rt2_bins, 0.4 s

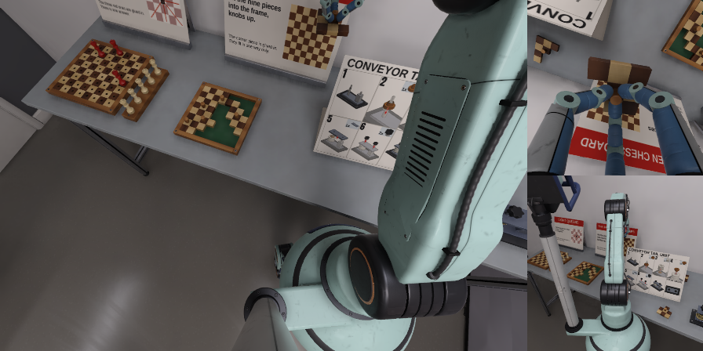R 570 -18 328, 0 0 -100, 54 84 0, 9, tips 0 -11 146, 11 6 147, -12 7 146. Base. Head -5 69. Camera 24 205 695, 36 -3 -93, -9 -100 0

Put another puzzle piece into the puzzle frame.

0 115 194 117 128 129 117 255 128 128 128 128 128 128 128 128 128 128 128 128 128 128
